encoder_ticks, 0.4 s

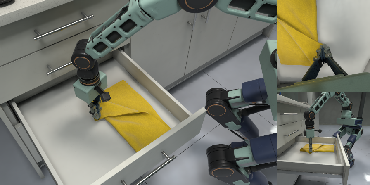R joints -13 67 -9 67 11 46 28, 644 92 517, 0 0 -100, 44 90 0, 0. Torso joints 130. Camera 417 641 1302, 9 -65 -76, -99 -13 0
1897,2810,1949,2816,2174,2572,2370,0,130

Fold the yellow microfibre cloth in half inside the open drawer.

1899,2825,1951,2802,2174,2569,2369,0,130
